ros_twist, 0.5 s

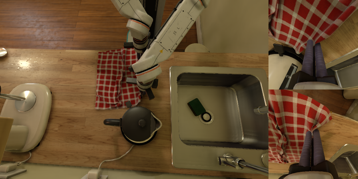R 580 -55 940, 2 3 -100, -89 46 -1, 9. L 770 -37 941, 4 -3 -100, -82 58 -5, 9. Camera 963 -43 1601, -29 -6 -96, -5 100 -5

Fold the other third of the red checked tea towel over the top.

right_twist: {linear: {x: 0.012, y: -0.105, z: 0.108}, angular: {x: 0.21, y: -0.14, z: 0.00}}
right_gripper: {position: 0.005}
left_twist: {linear: {x: 0.006, y: -0.101, z: 0.109}, angular: {x: -0.22, y: -0.28, z: 0.00}}
left_gripper: {position: 0.004}
